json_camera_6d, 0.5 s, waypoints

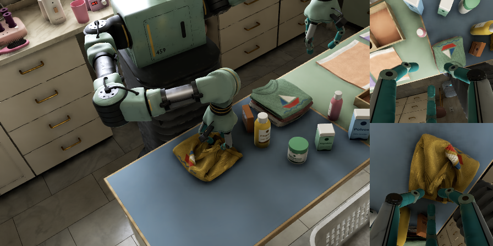R 103 50 1087, 5 61 79, -45 -69 56, 33, tips 0 -25 147, 21 12 147, -21 12 147. L 397 -238 1082, 12 71 70, -69 56 -45, 60, tips 0 38 147, 33 -19 147, -33 -19 147. Base. Camera 1704, -12 -71 -70
{"right": {"position": [0.103, 0.050, 1.087], "rotation": [-0.890, 0.383, -0.246, -0.453, -0.692, 0.562], "gripper": 0.033, "thumb": [0.000, -0.025, 0.147], "index": [0.021, 0.012, 0.147], "middle": [-0.021, 0.012, 0.147]}, "left": {"position": [0.397, -0.238, 1.082], "rotation": [0.711, 0.427, -0.558, -0.692, 0.564, -0.450], "gripper": 0.060, "thumb": [0.000, 0.038, 0.147], "index": [0.033, -0.019, 0.147], "middle": [-0.033, -0.019, 0.147]}, "base": [0.000, 0.000, 0.000]}

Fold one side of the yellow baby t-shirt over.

{"right": {"position": [0.104, 0.067, 1.104], "rotation": [-0.824, 0.464, -0.325, -0.567, -0.668, 0.482], "gripper": 0.034, "thumb": [0.000, -0.025, 0.147], "index": [0.021, 0.012, 0.147], "middle": [-0.022, 0.012, 0.147]}, "left": {"position": [0.397, -0.238, 1.082], "rotation": [0.711, 0.427, -0.559, -0.692, 0.564, -0.450], "gripper": 0.060, "thumb": [0.000, 0.038, 0.147], "index": [0.033, -0.019, 0.147], "middle": [-0.033, -0.019, 0.147]}, "base": [0.000, 0.000, 0.000]}
